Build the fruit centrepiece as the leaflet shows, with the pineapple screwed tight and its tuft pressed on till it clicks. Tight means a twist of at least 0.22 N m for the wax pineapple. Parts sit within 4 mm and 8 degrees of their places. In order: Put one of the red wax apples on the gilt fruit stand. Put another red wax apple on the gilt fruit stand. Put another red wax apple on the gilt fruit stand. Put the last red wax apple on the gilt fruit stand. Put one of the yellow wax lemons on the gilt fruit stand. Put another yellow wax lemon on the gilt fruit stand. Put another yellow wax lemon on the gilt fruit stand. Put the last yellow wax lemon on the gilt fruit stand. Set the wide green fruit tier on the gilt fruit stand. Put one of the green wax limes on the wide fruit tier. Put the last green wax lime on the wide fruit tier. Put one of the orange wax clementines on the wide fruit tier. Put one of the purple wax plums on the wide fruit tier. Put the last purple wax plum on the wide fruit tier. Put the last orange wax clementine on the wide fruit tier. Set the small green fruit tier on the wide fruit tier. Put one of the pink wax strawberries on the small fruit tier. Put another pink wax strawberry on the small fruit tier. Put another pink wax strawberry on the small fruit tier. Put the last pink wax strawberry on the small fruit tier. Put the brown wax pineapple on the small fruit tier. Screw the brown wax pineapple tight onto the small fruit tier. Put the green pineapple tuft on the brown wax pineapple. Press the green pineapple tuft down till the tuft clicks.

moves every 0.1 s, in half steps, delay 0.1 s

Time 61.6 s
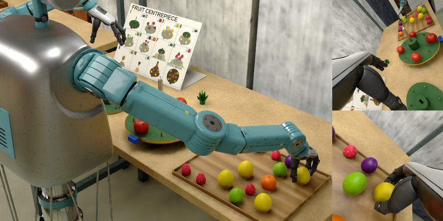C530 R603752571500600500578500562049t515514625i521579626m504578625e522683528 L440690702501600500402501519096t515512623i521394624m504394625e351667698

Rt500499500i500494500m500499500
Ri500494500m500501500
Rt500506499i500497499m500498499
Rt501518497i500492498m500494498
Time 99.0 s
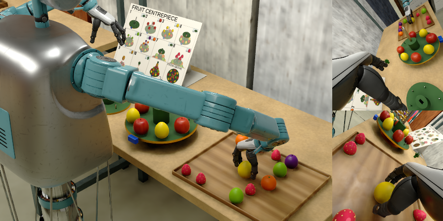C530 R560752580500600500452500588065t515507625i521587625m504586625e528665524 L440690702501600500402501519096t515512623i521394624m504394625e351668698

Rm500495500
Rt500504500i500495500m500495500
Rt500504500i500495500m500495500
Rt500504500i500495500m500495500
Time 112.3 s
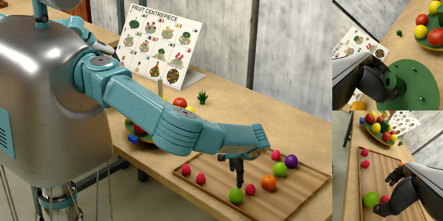C530 R548734548500600500493500600063t515508624i521586625m504586625e504654485 L438720703500600501408500461040t516482624i520427625m503427625e343677692

L541422463500522500500
L545426459500522500500
L547430457500520500500
L545432455500520500500
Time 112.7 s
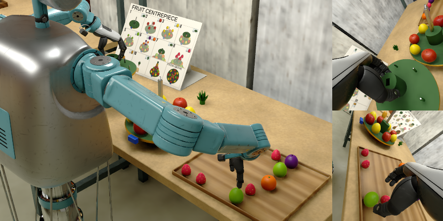C530 R548734548500600500493500600063t515508624i521586625m504586625e504654485 L448701694500600501402501478040t516482624i520428625m503428625e357674697

L546432453500522500500
L548436451498522500500
L550442448498520500500
L554454442500520500500
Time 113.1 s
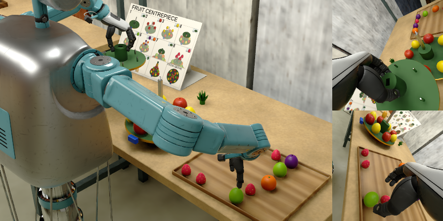C530 R548734548500600500493500600063t515508624i521586625m504586625e504654485 L457688684500600500400500493040t516482624i520428625m503428625e372671699

L561464438500522500500
L565476435500522500500t501468491
L567484433500520500500e579484486
L567492433500520500500
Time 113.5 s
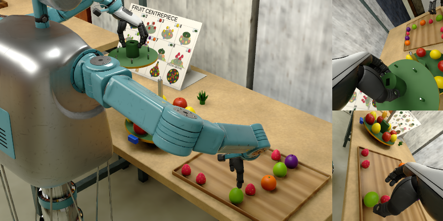C530 R548734548500600500493500600063t515508624i521586625m504586625e504653485 L470681671500600500400500509039t515482624i520428625m503427625e390668697

L565496433500522498500
L561502434500520498500
L557504440500518498500
L550506448500514498500
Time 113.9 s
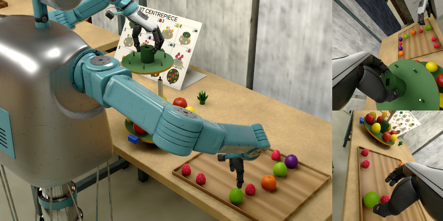C530 R548734548500600500493500600063t515508624i521586625m504586625e504653485 L484681657500600501403500523039t515482624i520428625m503427625e405666691

L541512455500510498500
L530520468
L515524483
R500500500 L504520494
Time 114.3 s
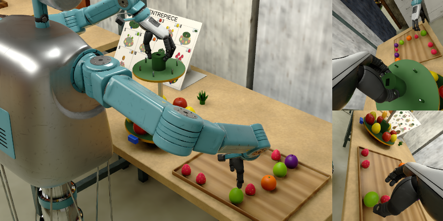C530 R548734548500600500493500600063t515508624i521586625m504586625e504653485 L492684648500600501404500529039t515482624i520428625m503427625e411668686

L500510498500500500500
hold
hold
hold
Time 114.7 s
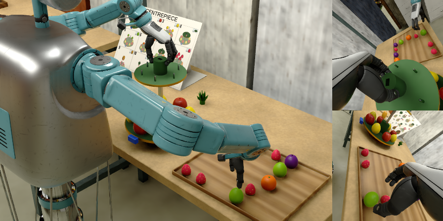C530 R548734548500600500493500600063t515508624i521586625m504586625e504653485 L492687648500600501404500529039t515482624i520428625m503427625e411669686

L498500500498498500500
L498502500496496500500
L498506500498496500500
L500510500
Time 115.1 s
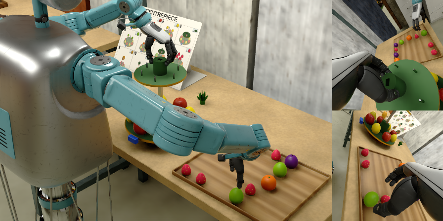C530 R548734548500600500493500600063t515508624i521586625m504586625e504653485 L492687648501600499404501527039t515482624i520428625m503427625e411669686

L500512498
L500510498
L500504500
hold
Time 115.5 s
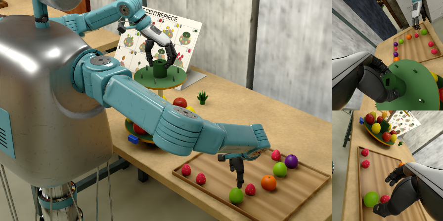C530 R548734548500600500493500600063t515508624i521586625m504586625e504653485 L492689647501600499404501527039t515482624i520428625m503427625e410671686

hold
hold
L500502502
L500504502
L498506502
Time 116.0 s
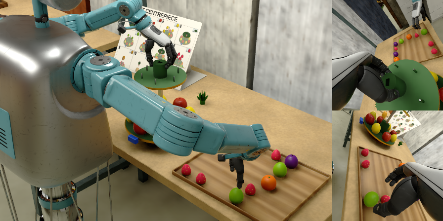C530 R548734548500600500493500600063t515508624i521586625m504586625e504653485 L492690648501600499404501527039t515482624i520428625m503427625e410671686

L498506502
L498506502
L500508500
L500510500
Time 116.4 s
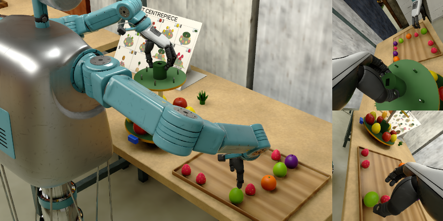C530 R548734548500600500493500600063t515508624i521586625m504586625e504653485 L491691648501600499404501527039t515482624i520428625m503427625e409672686

L500508500
L500504500500498500500
hold
hold
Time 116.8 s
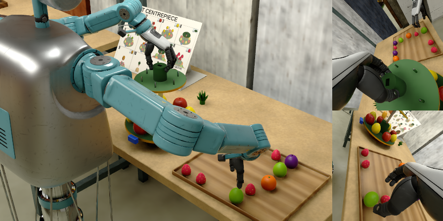C530 R548734548500600500493500600063t515508624i521586625m504586625e504653485 L491693648501600499404501526039t515482624i520428625m503427625e409673686

hold
L500504498
L500510496502502500500
L498518498
L498524498
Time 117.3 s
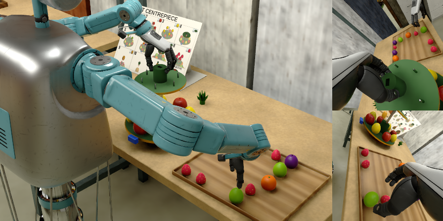C530 R548734548500600500493500600063t515508624i521586625m504586625e504653485 L491694648500600500404500527039t514482624i520428625m503427625e409673686

L498530500
L500534500
L500536500
L500536502
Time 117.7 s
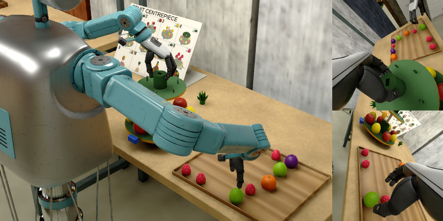C530 R548734548500600500493500600063t515508624i521586625m504586625e504653485 L491701648500600500404500527039t514482624i520428625m503427625e407677686

L500536500
L502536500
L502536500
L500534500
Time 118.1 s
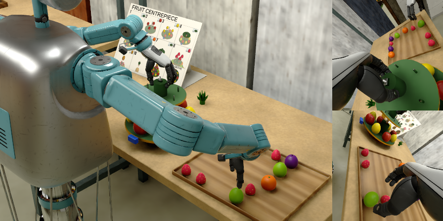C530 R548734548500600500493500600063t515508624i521586625m504586625e504653485 L492710648500600500404500527039t514482624i520428625m503427625e405682684

L500528500
L500524500
L500520500
L498516500
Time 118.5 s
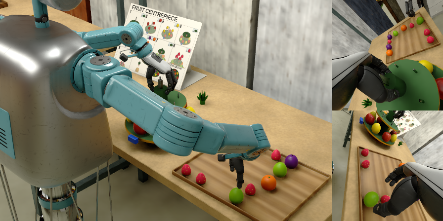C530 R548734548500600500493500600063t515508624i521586625m504586625e504653485 L492715648500600500404500527039t514482624i520428625m503427625e404684684

L498514500t504468491m502512497
L500512500
L500508500
L500506500
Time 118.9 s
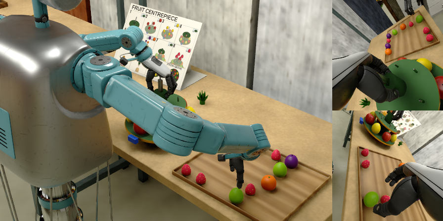C530 R548734548500600500493500600063t515508624i521586625m504586625e504653485 L491718648501600500404501527039t515482624i521428625m504427625e404686683

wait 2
Lt501483497i500511497m500506498
Lt499500500i500501500m500501500
Lt500501500i500499500m500499500
Lt500501500i500498500m500498500
Lt500501500i500498500m500498500
Lt500502500i500497500m500497500
